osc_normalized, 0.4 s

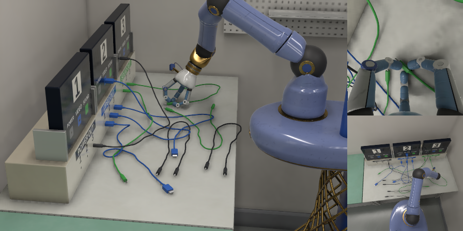R 525 -253 805, 50 19 -84, -78 -31 -54, 15, tips 0 -16 132, 14 6 132, -15 6 132. Base. Camera 301 1646 1645, 10 -90 -42, -99 -12 1

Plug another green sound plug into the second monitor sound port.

[0.000, 0.002, 0.020, 0.000, 0.000, 0.000, 1.00, 0.000, 0.000, -0.009, -0.023, -0.014, -0.020, 0.020, -0.015, -0.015, 0.000, 0.000, 0.000]
